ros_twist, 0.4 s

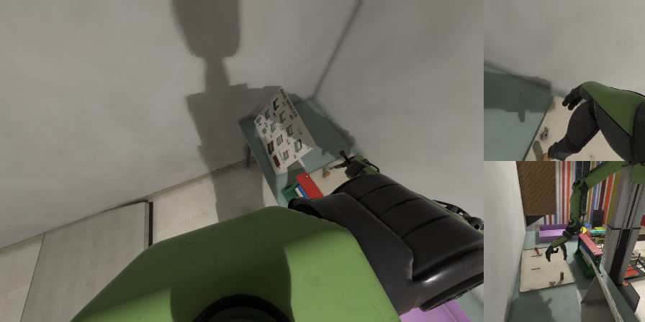R 287 -614 171, 31 -3 -95, 9 -99 6, 78, tips 15 0 124, 24 94 125, 7 94 125, -10 41 66. Base. Camera 109 -19 907, 42 -13 -90, -29 -96 0

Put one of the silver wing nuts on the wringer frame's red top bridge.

twist: {linear: {x: 0.039, y: -0.066, z: -0.029}, angular: {x: 0.09, y: -0.25, z: -0.20}}
gripper: {position: 0.078}
thumb: {thumb_x: 0.000, thumb_y: 0.000, thumb_z: 0.000}
index: {index_x: 0.000, index_y: 0.000, index_z: 0.000}
middle: {middle_x: 0.000, middle_y: 0.000, middle_z: 0.000}
ring: {ring_x: 0.000, ring_y: 0.000, ring_z: 0.000}
cmd_vel: {linear: {x: 0.000, y: 0.000}, angular: {z: 0.000}}
